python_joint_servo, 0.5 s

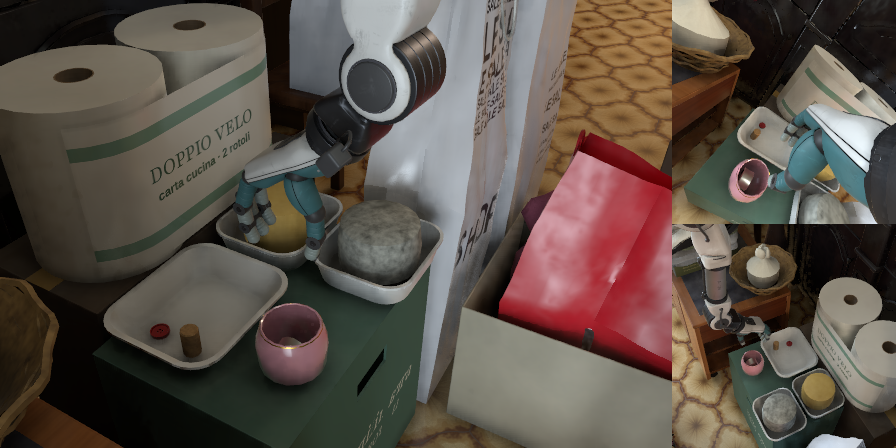R joints 19 67 0 117 -17 -41 -2, 783 -219 583, 0 0 -100, 100 0 0, 56, tips 15 11 125, 21 82 126, 4 82 125, -12 83 122. Camera 452 239 1001, 41 -71 -58, -87 -50 0
arm.servo_j([0.337, 1.168, 0.008, 2.045, -0.303, -0.714, -0.043])
arm.gripper.move(0.056)
arm.move_thumb(0.015, 0.011, 0.125)
arm.move_index(0.021, 0.082, 0.126)
arm.move_middle(0.004, 0.082, 0.125)
arm.move_ring(-0.012, 0.083, 0.122)

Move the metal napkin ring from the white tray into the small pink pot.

finish()
